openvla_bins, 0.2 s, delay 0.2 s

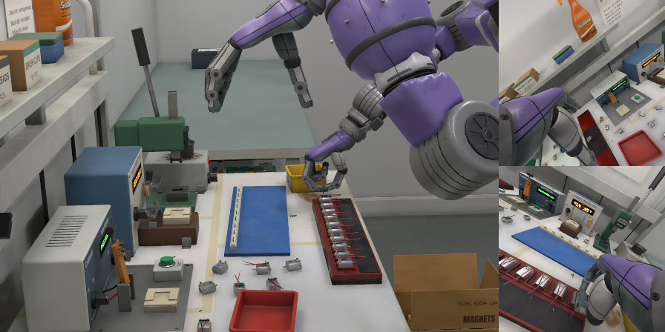R 159 58 1653, -1 99 16, -100 -1 2, 0, tips 17 40 107, 20 52 108, 6 44 68, -10 41 61. L 15 -87 1002, 2 96 28, 100 -1 -6, 96, tips 15 12 123, 21 -106 124, 4 -106 125, -13 -107 122. Base. Camera 570, -3 -96 -28

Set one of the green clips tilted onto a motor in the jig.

128 129 128 128 128 128 0 128 128 128 128 128 128 128 128 128 128 128 128 128 128 128 128 128 128 255 128 128 128 128 128 128 128 128 128 128 128 128 128 128 128
